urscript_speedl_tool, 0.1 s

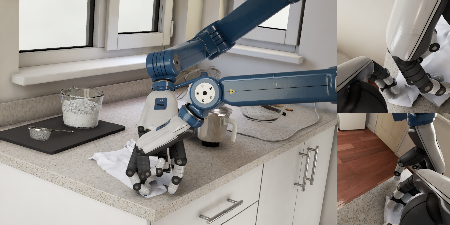R 52 488 1394, 19 98 9, -17 13 -98, 30, tips 21 40 176, 33 92 178, 9 92 178, -14 57 94, -30 56 84. L 17 508 1260, 9 100 -1, 99 -9 -9, 44, tips 21 -34 177, 34 -99 178, 9 -100 178, -14 -57 93, -30 -55 84. Camera 532, 2 24 97, 100 -8 0

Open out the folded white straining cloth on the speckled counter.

speedl(in_tool([0.000, -0.001, 0.000, 0.00, 0.00, 0.00]), a=5) # right
rq_move(198) # right
set_thumb([0.000, 0.000, 0.000]) # right
set_index([0.000, 0.000, 0.000]) # right
set_middle([0.000, 0.000, 0.000]) # right
set_ring([0.000, 0.000, 0.000]) # right
set_little([0.000, 0.000, 0.000]) # right
speedl(in_tool([0.001, 0.000, 0.000, 0.02, 0.00, 0.03]), a=5) # left
rq_move(171) # left
set_thumb([0.000, 0.000, 0.000]) # left
set_index([0.000, 0.000, 0.000]) # left
set_middle([0.000, 0.000, 0.000]) # left
set_ring([0.000, 0.000, 0.000]) # left
set_little([0.000, 0.000, 0.000]) # left
